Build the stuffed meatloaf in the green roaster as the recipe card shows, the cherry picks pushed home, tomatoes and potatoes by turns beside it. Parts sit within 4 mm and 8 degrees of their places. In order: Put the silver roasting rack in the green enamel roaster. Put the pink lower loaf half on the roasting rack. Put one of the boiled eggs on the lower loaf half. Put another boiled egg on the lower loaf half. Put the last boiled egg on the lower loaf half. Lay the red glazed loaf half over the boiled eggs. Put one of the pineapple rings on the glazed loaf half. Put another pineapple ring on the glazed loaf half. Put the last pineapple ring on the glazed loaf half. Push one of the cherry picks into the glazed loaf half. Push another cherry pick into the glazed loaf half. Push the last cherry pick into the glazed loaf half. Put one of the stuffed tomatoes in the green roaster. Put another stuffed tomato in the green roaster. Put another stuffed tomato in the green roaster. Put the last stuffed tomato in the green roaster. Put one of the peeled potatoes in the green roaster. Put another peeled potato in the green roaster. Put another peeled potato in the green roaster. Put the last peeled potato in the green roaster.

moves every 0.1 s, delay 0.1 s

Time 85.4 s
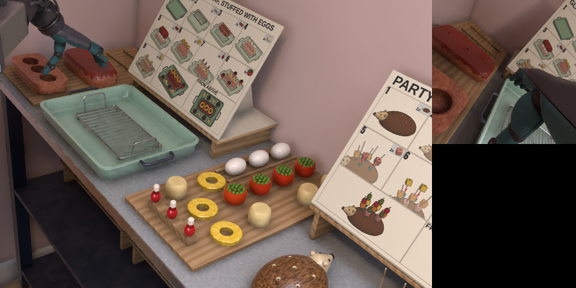C531 R423655582500600499579500562093t515472613i522620608m504622612r487623608l471617586e401607538

R465501534
R466501533
R468502532
R472506527
R476512522
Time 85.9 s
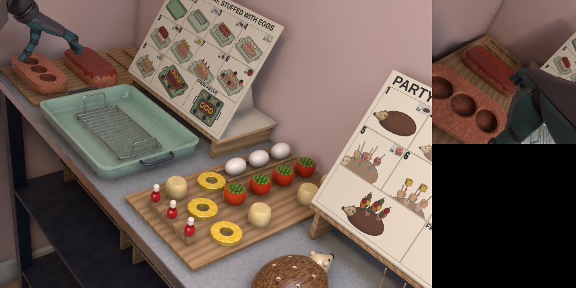C531 R405656598500600500579500562093t515472613i522620608m504622612r487623608l471617586e385608555

R484519517
R491524512
R496525506
R498522503
R500518500
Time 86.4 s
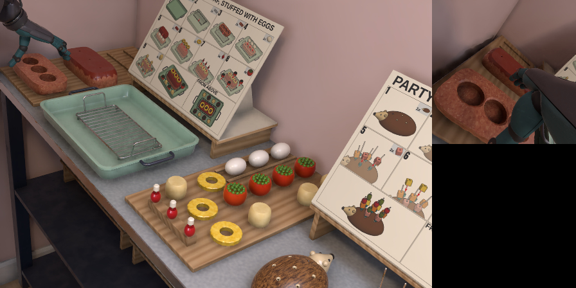C531 R395666608500600500579500562093t515472613i522620608m504622612r487623608l471617586e377616563

R501514499
R501511499
R501508500
R501504500
hold
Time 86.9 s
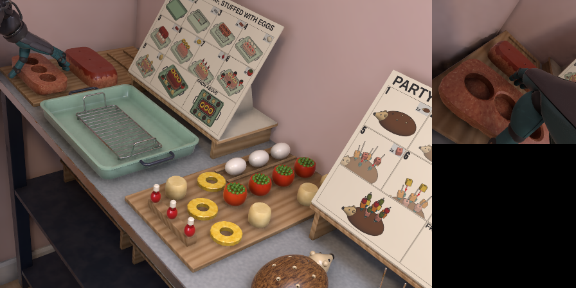C531 R394674608500600500579500562093t515472613i522620608m504622612r487623608l471617586e377623563

hold
Rt500501501i499498501m500498501r500498501l501498502
Rt500506503i499495504m500495504r500495504l501495505
Rt500510505i500492506m500492506r500492506l501492507
Rt500511506i500490507m500490507r500490507l500491508
Rt500508504i500489507m500489507r500489507l500490507
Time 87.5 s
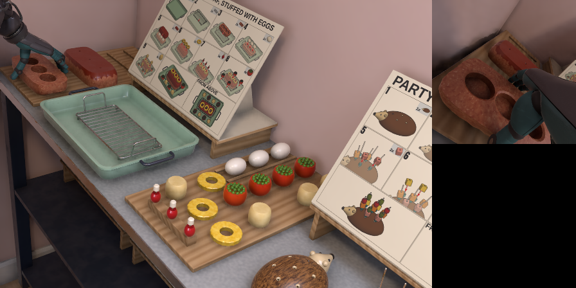C531 R394674608500600500579500562093t515479616i521614613m504616617r488616613l472610592e377623563

Rt500496500i500489506m500489505r500489505l500491506
Rt500489494i500497501m500489502r500489503l501492505
Ri500500499m500490501r500501500l501493504
Rt500510503i500492502m500499500r500498501l500498501
Rt501528509i500483505m500498501r500496501
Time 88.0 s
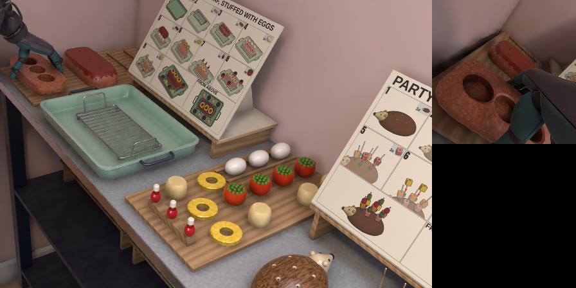C531 R394674608500600500579500562093t516475615i521607618m504599623r488605619l472597601e377623563

Rt502542507i499475505m500491501r500494502l500498501
Rt502535503i499479503r500496501
Rt502537501i499471503m500488499r500497501
Rt502539500l500498501
hold
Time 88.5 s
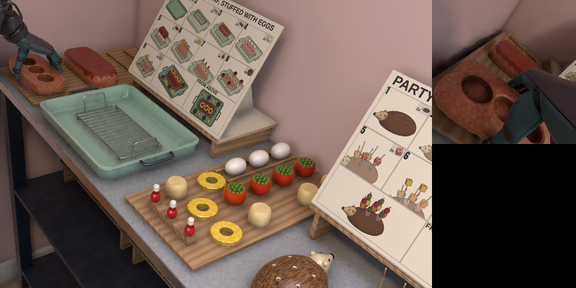C531 R394674608500600500578500562093t515490621i521599620m504595624r488600621l472596601e377623563

Ri499473503l500498501
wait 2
R501499500
R502498500
R502496500
R502494499
R501493499
R501492500t499538500i499472503l500498501
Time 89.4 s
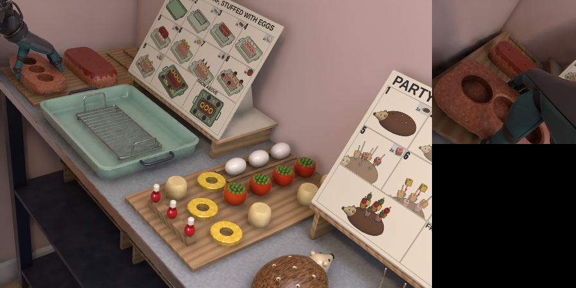C531 R394673608500600500578500562092t517490622i521600620m504594623r488599621l472595602e377622563

R501491500
R501490500
hold
hold
Rt498538500m501490500
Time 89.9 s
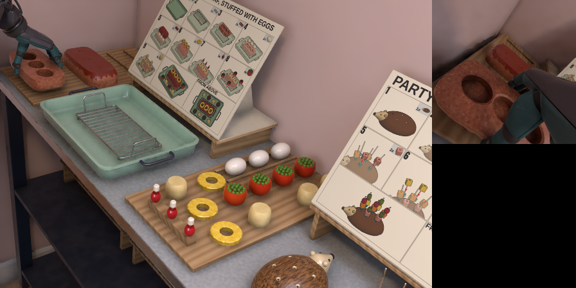C531 R394670608500600500579500562092t517490622i521600620m504594623r487599621l472594602e377620563

hold
R502497499
R502493500
R502488500t497537500
R503483501
R504480501
